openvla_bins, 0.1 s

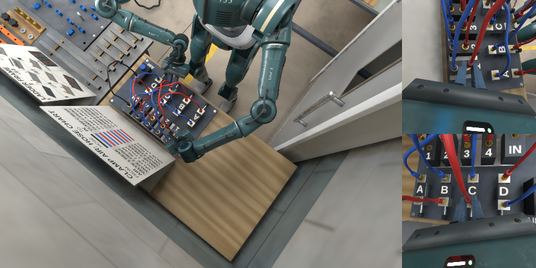R -133 -218 1184, -25 71 66, -91 -40 8, 13. L -121 -2 1124, -36 -33 87, 80 -59 11, 12. Base. Camera 1208, 0 -19 -98

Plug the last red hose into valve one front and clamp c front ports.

128 128 128 128 128 128 0 128 129 129 128 128 128 1 128 128 128
